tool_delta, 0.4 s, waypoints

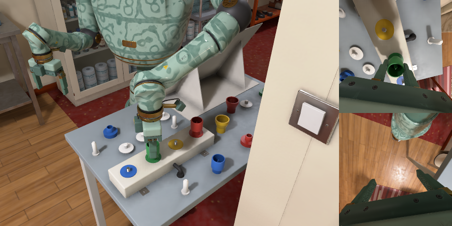R -454 592 960, 0 100 0, 94 0 -35, 110. L -53 594 626, 0 100 0, 13 0 -99, 39. Base. Camera 675, 0 60 80, 100 1 0

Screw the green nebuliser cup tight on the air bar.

R500501500 L503501501499501598490 B500500500
